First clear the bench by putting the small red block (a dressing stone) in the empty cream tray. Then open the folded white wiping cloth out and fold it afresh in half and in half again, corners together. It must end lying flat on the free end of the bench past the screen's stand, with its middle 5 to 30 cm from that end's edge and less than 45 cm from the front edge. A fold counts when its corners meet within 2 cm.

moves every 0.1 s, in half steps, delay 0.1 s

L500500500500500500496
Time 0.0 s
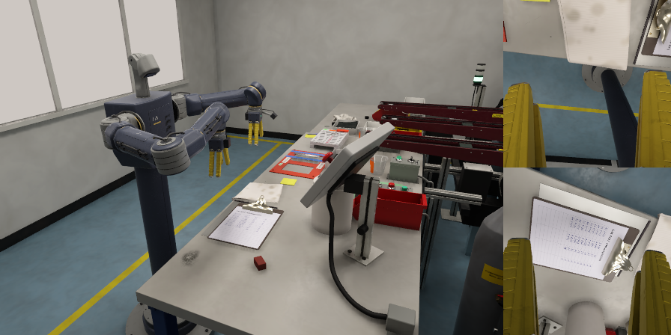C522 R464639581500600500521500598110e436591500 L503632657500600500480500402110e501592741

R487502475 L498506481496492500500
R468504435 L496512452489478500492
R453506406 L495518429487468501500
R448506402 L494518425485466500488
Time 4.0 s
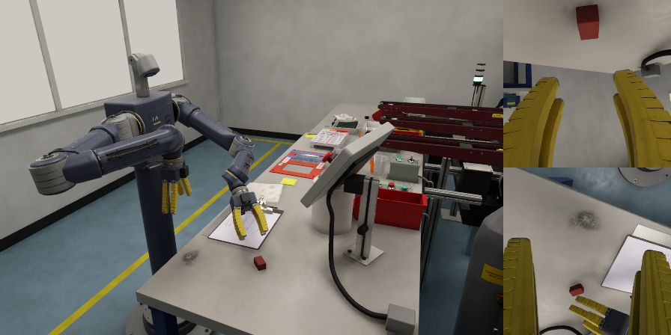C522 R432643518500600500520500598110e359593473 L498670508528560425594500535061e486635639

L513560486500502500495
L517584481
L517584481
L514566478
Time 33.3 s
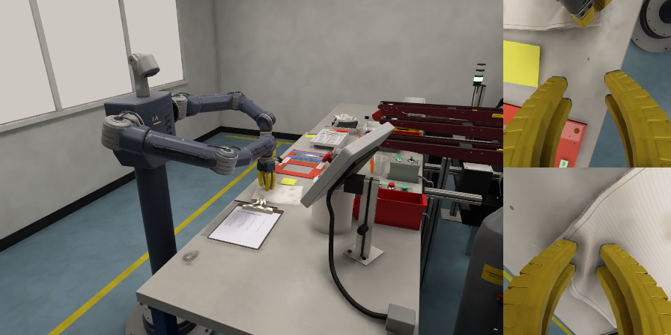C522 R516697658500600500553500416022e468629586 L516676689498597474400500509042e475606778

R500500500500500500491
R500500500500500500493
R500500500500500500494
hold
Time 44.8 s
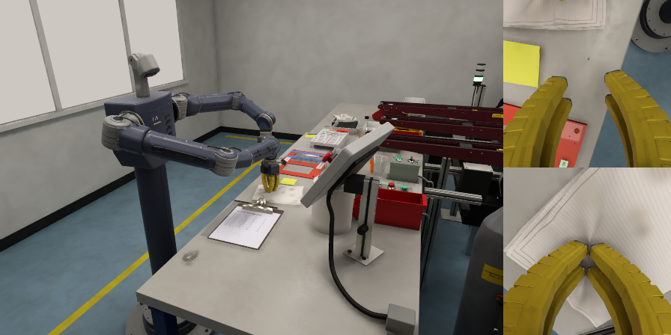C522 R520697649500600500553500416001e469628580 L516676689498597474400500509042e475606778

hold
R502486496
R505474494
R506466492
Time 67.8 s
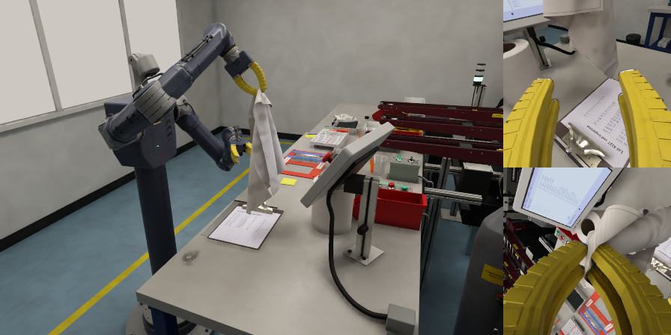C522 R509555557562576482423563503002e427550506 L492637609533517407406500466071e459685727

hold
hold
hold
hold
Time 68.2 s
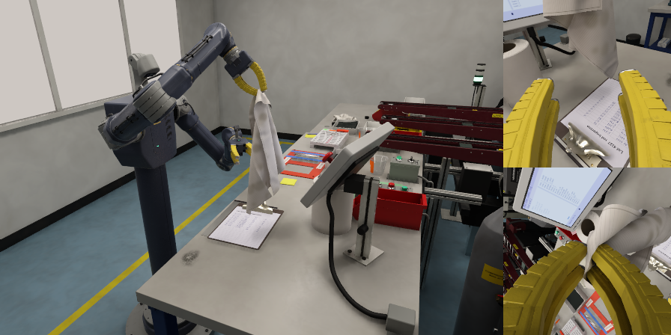C522 R509555557562576482423563503002e427550506 L492637609533517407406500466071e459685727

hold
hold
hold
hold
hold
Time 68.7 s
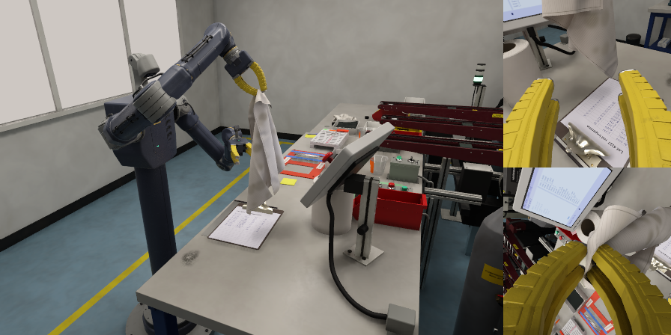C522 R509555557562576482423563503002e427550506 L492637609533517407406500466071e459685727

hold
hold
hold
hold
hold
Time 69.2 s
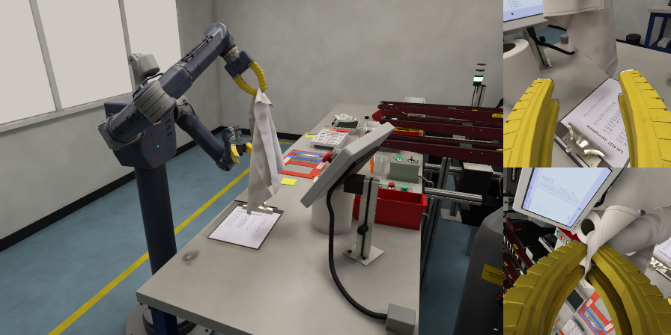C522 R509555557562577482423563503002e427550506 L492637609533517407406500466071e459685727

hold
hold
hold
hold
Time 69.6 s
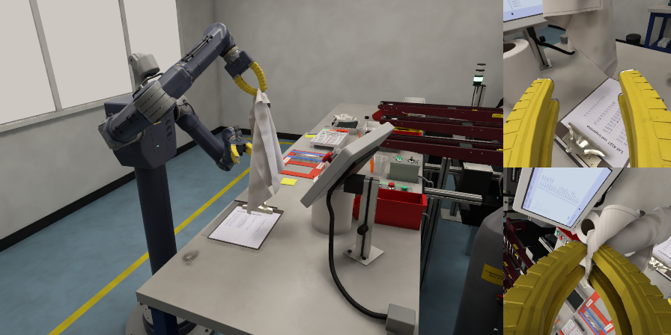C522 R509555557562576482423563503002e427550506 L492637609533517407406500466071e459685727

hold
hold
hold
hold
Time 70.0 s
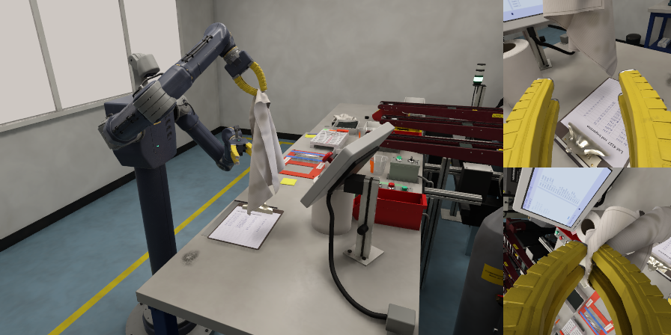C522 R509555557562576482423563503002e427550506 L492637609533517407406500466071e459685727

hold
hold
hold
hold
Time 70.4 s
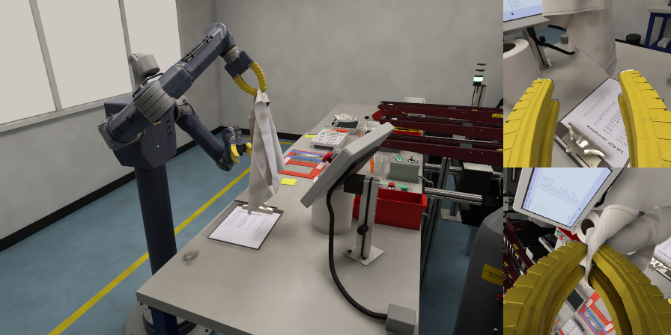C522 R509555557562576482423563503002e427550506 L492637609533517407406500466071e459685727

hold
hold
hold
hold
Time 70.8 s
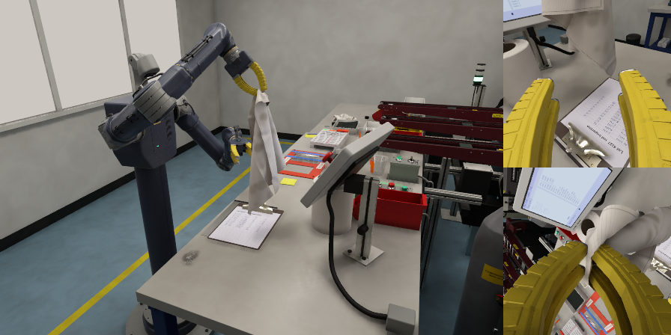C522 R509555557562576482423563503002e427550506 L492637609533517407406500466071e459685727

hold
hold
hold
hold
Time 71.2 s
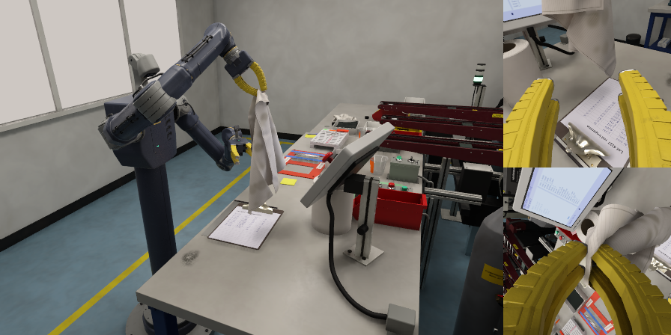C522 R509555557562576482423563503002e427550506 L492637609533517407406500466071e459685727

hold
hold
hold
hold
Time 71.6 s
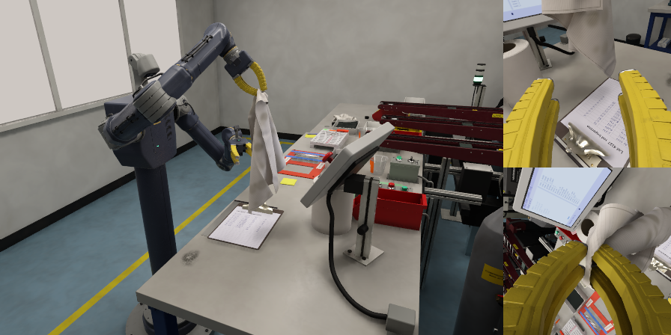C522 R509555557562576482423563503002e427550506 L492637609533517407406500466071e459685727

hold
hold
hold
hold
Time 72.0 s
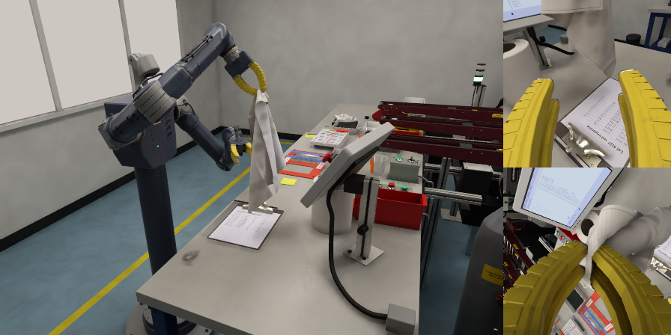C522 R509555557562576482423563503002e427550506 L492637609533517407406500466071e459685727

hold
hold
hold
hold
hold
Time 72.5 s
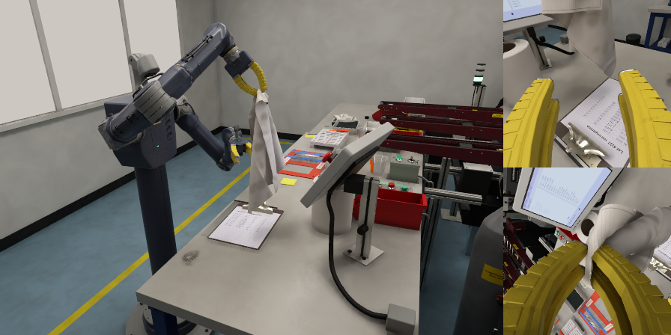C522 R509555557562576482423563503001e427550506 L492637609533517407406500466071e459685727

hold
hold
hold
hold
hold
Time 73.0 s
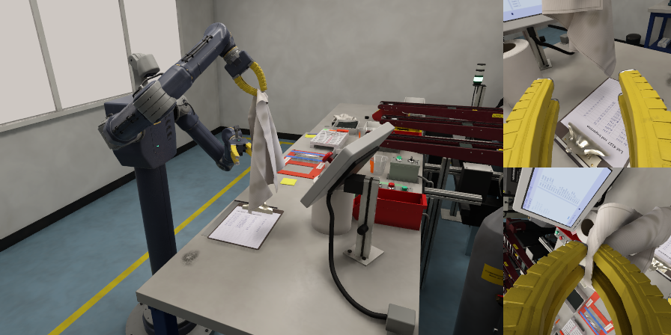C522 R509555557562576482423563503001e427550506 L492637609533517407406500466071e459685727

hold
hold
hold
hold
hold
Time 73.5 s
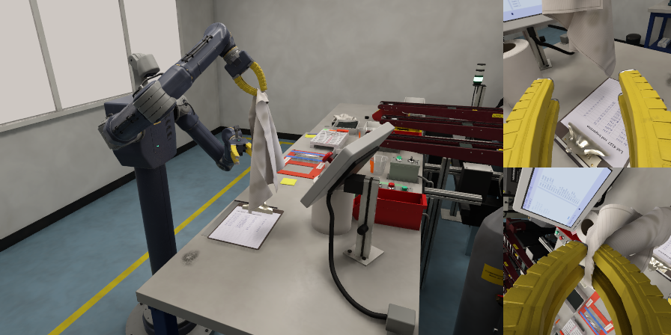C522 R509555557562576482423563503002e427550506 L492637609533517407406500466071e459685727

hold
hold
hold
hold
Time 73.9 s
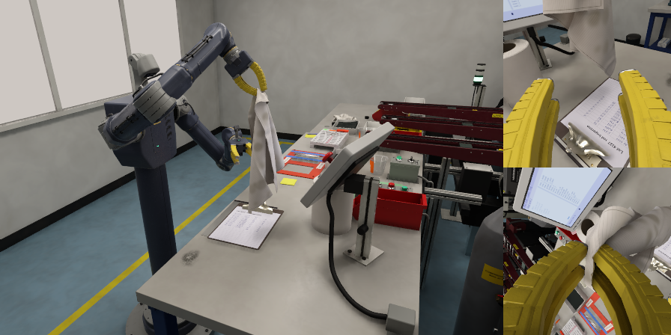C522 R509555557562576482423563503001e427550506 L492637609533517407406500466071e459685727

hold
hold
hold
hold
hold
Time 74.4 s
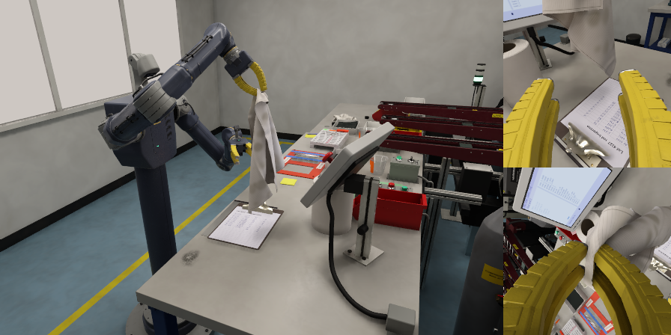C522 R509555557562576482423563503001e427550506 L492637609533517407406500466071e459685727

hold
hold
hold
hold
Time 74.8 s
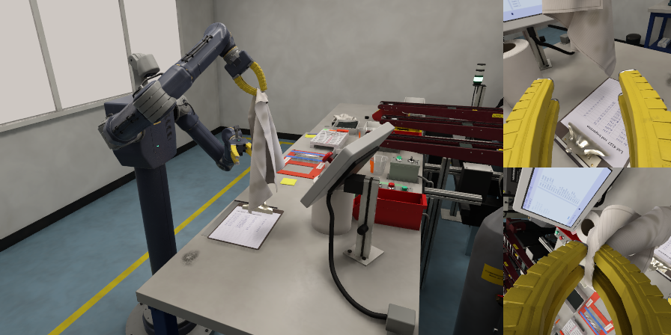C522 R509555557562576482423563503001e427550506 L492637609533517407406500466071e459685727

hold
hold
hold
hold
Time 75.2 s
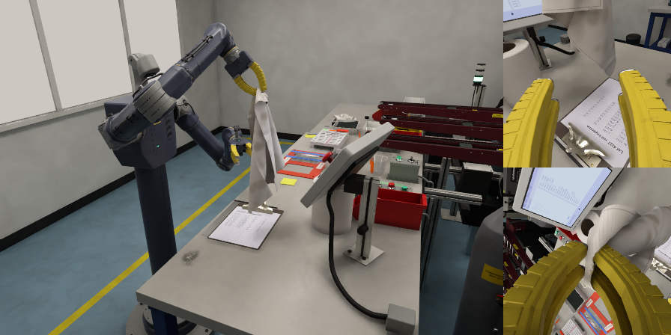C522 R509555557562576482423563503001e427550506 L492637609533517407406500466071e459685727

hold
hold
hold
hold
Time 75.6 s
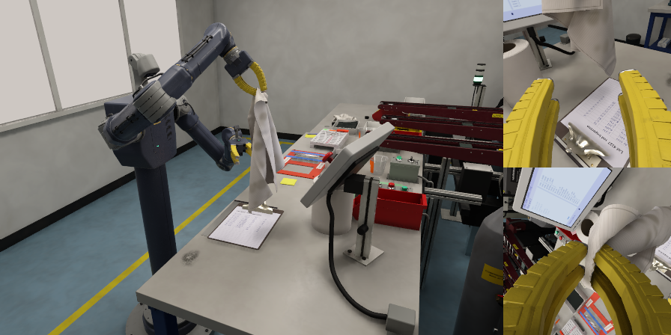C522 R509555557562577482423563503001e427550506 L492637609533517407406500466071e459685727

hold
hold
hold
hold
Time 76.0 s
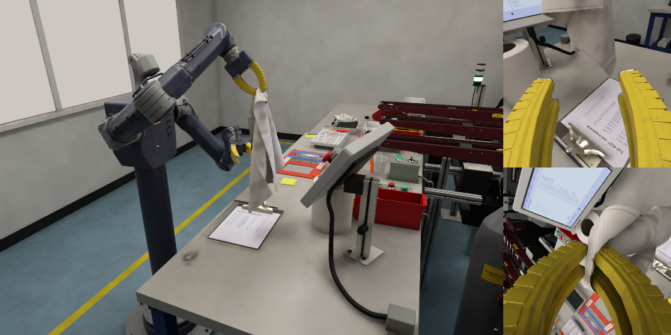C522 R509555557562576482423563503001e427550506 L492637609533517407406500466071e459685727

hold
hold
hold
hold
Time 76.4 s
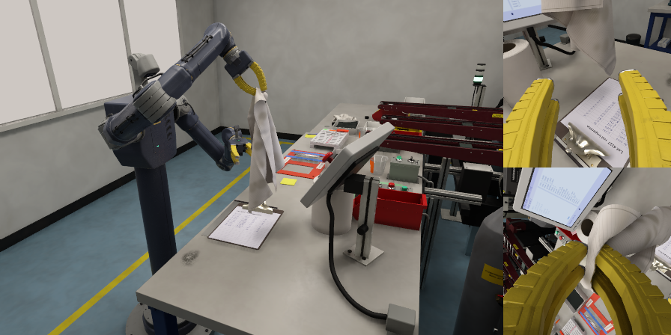C522 R509555557562576482423563503002e427550506 L492637609533517407406500466071e459685727

hold
hold
hold
hold
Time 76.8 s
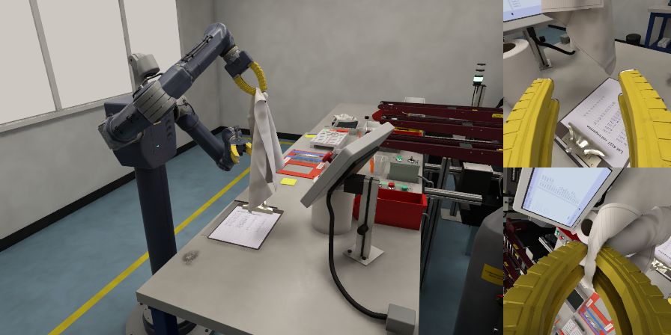C522 R509555557562576482423563503002e427550506 L492637609533517407406500466071e459685727

hold
hold
hold
hold
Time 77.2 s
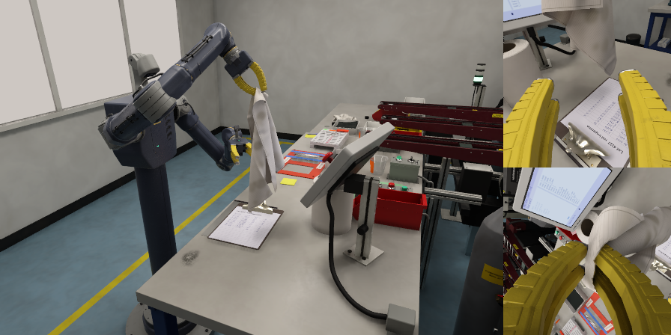C522 R509555557562576482423563503002e427550506 L492637609533517407406500466071e459685727

hold
hold
hold
hold
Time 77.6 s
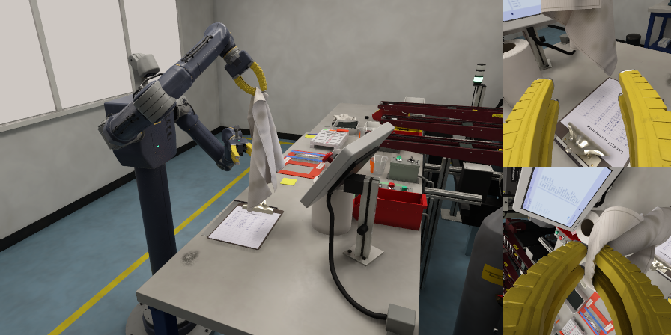C522 R509555557562576482423563503002e427550506 L492637609533517407406500466071e459685727

hold
hold
hold
hold
hold
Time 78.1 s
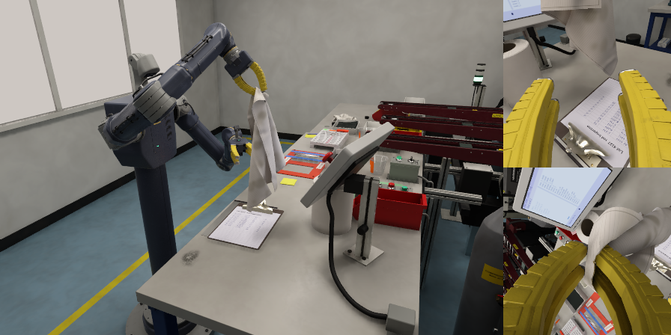C522 R509555557562576482423563503002e427550506 L492637609533517407406500466071e459685727

hold
hold
hold
hold
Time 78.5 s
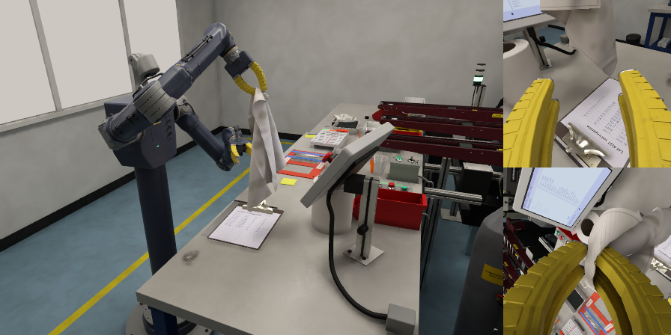C522 R509555557562576482423563503002e427550506 L492637609533517407406500466071e459685727

hold
hold
hold
hold
hold
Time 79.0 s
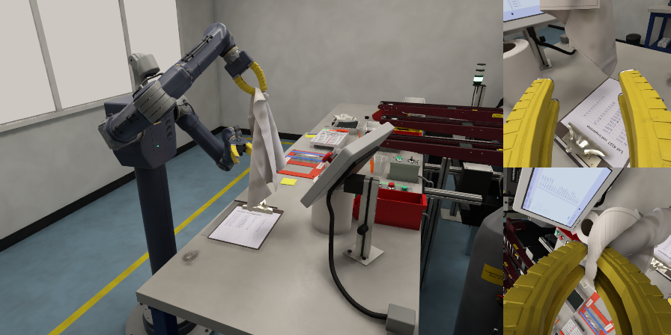C522 R509555557562576482423563503002e427550506 L492637609533517407406500466071e459685727

hold
hold
hold
hold
